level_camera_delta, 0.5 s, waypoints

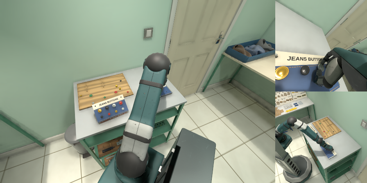R 179 721 726, 0 100 0, 34 0 94, 11, tips 17 28 106, 18 64 108, 7 44 69. Base. Head -60 46. Camera 748, 0 72 70, 100 0 0

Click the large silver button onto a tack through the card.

R501503501500500500498t500500499i500498499m500500500 B500500500
